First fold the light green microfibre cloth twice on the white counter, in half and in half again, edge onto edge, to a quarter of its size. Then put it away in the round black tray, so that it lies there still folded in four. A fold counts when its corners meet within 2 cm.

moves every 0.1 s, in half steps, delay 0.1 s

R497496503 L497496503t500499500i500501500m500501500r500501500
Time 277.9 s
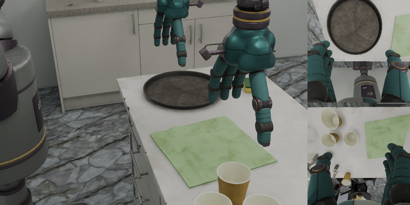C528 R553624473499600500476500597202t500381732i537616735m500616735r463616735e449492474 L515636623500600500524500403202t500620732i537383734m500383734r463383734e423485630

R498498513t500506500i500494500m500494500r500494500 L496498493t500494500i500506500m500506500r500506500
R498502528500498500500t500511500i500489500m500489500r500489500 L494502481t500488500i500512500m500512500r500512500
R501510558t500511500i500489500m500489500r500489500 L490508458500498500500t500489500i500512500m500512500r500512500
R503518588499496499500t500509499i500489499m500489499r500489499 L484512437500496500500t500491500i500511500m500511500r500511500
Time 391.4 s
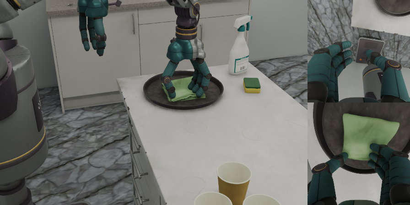C528 R525680616498600499591503541078t500445732i537551734m500552734r463550734e468523551 L434642653500600500539500408052t500542732i537461735m500462734r463461735e369463652

Ri500495499m500495499
Ri500496500m500496500
Rt500501500r500498500
R499500496m500498501
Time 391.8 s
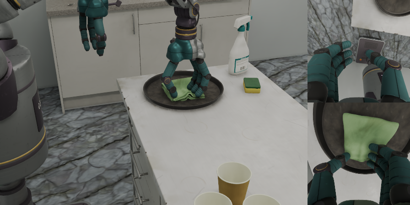C528 R525680616498600500591502541066t500453730i537547734m500548734r463546734e468523551 L434642653500600500539500408052t500542732i537461735m500462734r463461735e369463652

R497494497500500500500t500498501
R497486497
R499474496499500501500r500500501
R499450496
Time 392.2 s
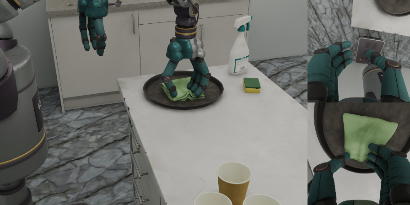C528 R525679616498600500591502541066t500452731i537546734m500546735r463544734e468522550 L434642653500600500539500408052t500542732i537461735m500462734r463461735e369463652

R500424500
R498410510t500497501i500503501m500503500r500504500
R493410522500500500500t500496501i500504501m500504500r500506500
R493432528m500504500r500505500
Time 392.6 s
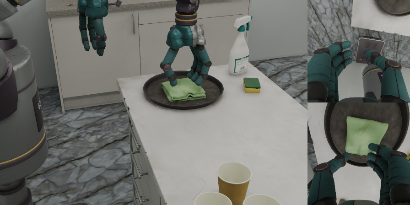C528 R525662618498600500591502541070t500450732i537548735m500548735r463548735e464513548 L434642653500600500539500408052t500542732i537461735m500462734r463461735e369463652

R498464518
R498492504
Rt500499500
L499496496
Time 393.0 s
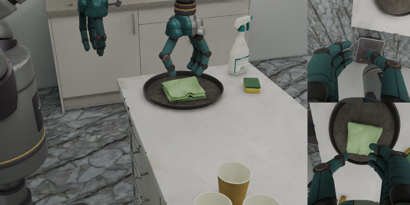C528 R525658621498600499591502541074t500448732i537549735m500550735r463550735e463512550 L435642653500600500539500408052t500542732i537461735m500462734r463461735e369463652

hold
R498494494
R504492486
R512488471
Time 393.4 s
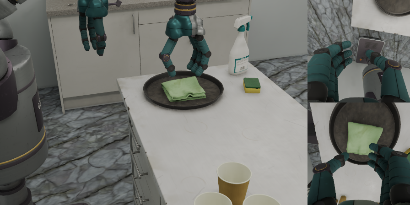C528 R525658620498600499591502541074t500448732i537549735m500550735r463550735e463512549 L434642653500600500539500408052t500542732i537461735m500462734r463461735e369463652

R521482452501500499500
R528476435
R533472425
R531472427500502500500
